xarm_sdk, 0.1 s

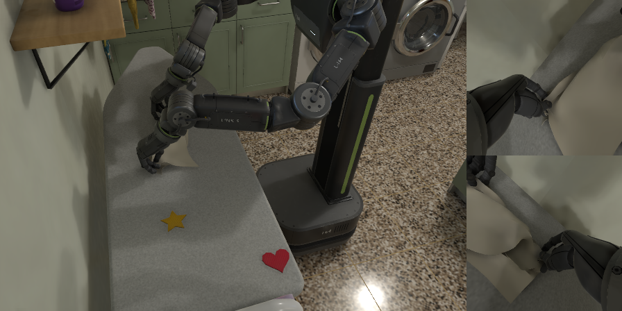R 611 123 899, -6 1 -100, 99 -9 -6, 0, tips 18 51 98, 18 61 105, 4 29 99, -11 43 103, -23 45 92. L 668 314 893, -4 0 -100, -97 22 4, 0, tips 17 -41 103, 18 -52 105, 4 -31 101, -10 -40 103, -23 -41 92. Camera 656 1025 1563, -20 -70 -69, -96 28 -1
right.set_servo_cartesian([611.4, 122.7, 898.7, -176.7, 0.0, 84.9])
right.set_gripper_position(0)
right.move_thumb(18.5, 51.5, 97.7)
right.move_index(18.2, 61.2, 105.4)
right.move_middle(4.4, 29.0, 99.1)
right.move_ring(-10.6, 43.3, 102.5)
right.move_little(-22.7, 45.0, 92.1)
left.set_servo_cartesian([668.3, 314.2, 892.9, 177.7, -0.2, -102.8])
left.set_gripper_position(0)
left.move_thumb(17.2, -41.3, 102.5)
left.move_index(18.3, -52.1, 104.9)
left.move_middle(4.3, -30.9, 100.7)
left.move_ring(-10.5, -39.7, 102.6)
left.move_little(-22.8, -41.3, 91.9)

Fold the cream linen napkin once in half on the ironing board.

right.set_servo_cartesian([612.0, 122.8, 897.5, -176.7, 0.0, 85.0])
right.move_thumb(19.7, 73.4, 78.6)
right.move_index(16.9, 35.3, 96.4)
right.move_middle(4.8, 28.0, 97.6)
right.move_little(-22.6, 45.0, 92.1)
left.set_servo_cartesian([669.2, 314.5, 893.6, 177.2, 0.2, -102.8])
left.move_thumb(15.2, -51.3, 95.5)
left.move_index(17.3, -44.1, 101.9)
left.move_middle(3.3, -43.9, 103.7)
left.move_ring(-10.5, -46.7, 102.6)
left.move_little(-24.8, -51.3, 93.0)
